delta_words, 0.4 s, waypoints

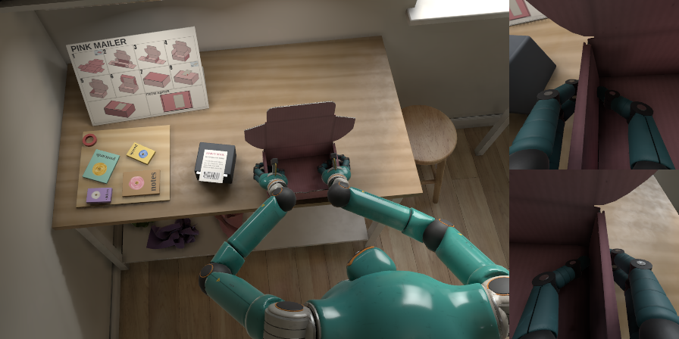R 224 1456 732, 5 63 78, 97 -20 9, 9, tips 0 -14 143, 12 14 147, -12 11 146. L -4 1457 710, -22 63 74, 97 20 12, 3, tips 0 10 143, 12 -11 146, -12 -8 145. Base. Camera 2286, -2 90 44, 100 3 0

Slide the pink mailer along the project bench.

R up 50 near 20 tipnear 3 ccw 1 tipleft 11 open 19t500490501i500508499m500509500 L down 2 tipaway 1 cw 1 close 3t500478488i500521490m500517492 B500500500
